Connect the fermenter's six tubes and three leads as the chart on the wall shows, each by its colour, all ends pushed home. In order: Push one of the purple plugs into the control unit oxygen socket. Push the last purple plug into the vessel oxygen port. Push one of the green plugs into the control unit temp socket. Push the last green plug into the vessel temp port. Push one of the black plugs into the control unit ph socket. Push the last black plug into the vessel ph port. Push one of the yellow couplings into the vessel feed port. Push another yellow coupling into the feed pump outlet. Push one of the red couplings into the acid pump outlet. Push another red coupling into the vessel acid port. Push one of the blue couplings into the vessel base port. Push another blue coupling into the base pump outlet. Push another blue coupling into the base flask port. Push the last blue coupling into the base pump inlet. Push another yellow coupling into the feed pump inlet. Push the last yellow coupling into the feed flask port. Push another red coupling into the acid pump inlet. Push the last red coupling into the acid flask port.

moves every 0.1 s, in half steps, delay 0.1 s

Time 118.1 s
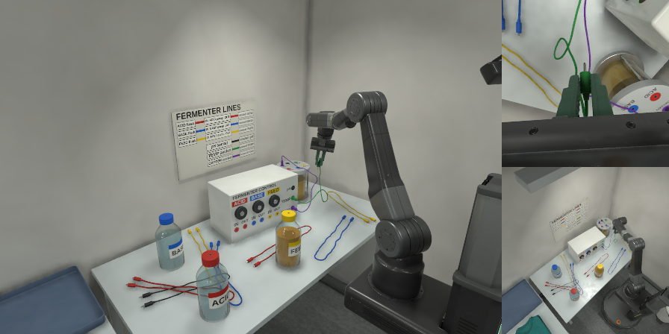C519 R586623612490598517403487521012e601539513

R514486566518494495500
R513488564517494496500
R510486565518494495500
R507488565518496495500
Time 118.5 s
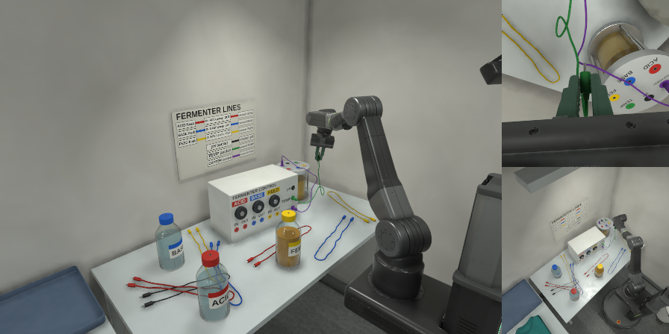C519 R588620627493595529402488515012e600544520

R505490563517496496500
R507490565517494496500
R507490565518494495500
R507488565518494495500
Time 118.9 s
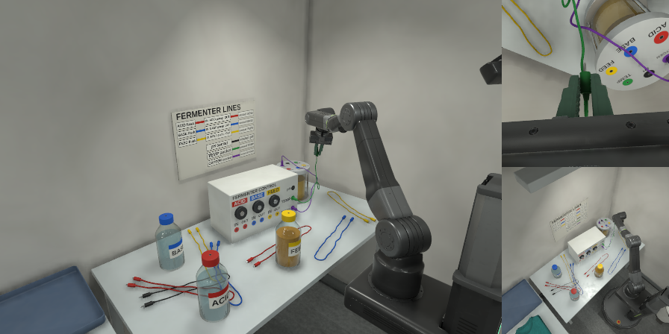C519 R590618642495591540401490510012e599550527

R505488563520494496500
R501492562520494496500
R497494561521494494500
R487496560521494494500
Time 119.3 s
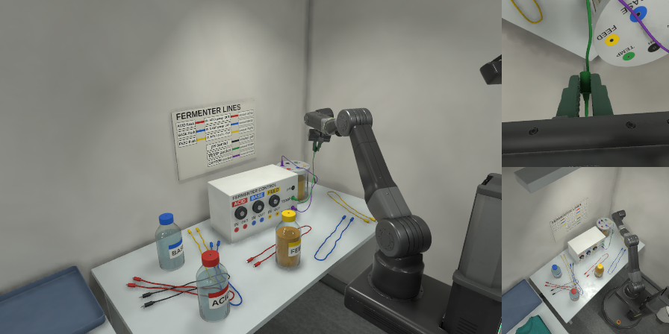C519 R590617657496585553400493504012e598557534

R477498557521494494500
R469500550522494493500
R460502542521492494500
R451506529518494497500
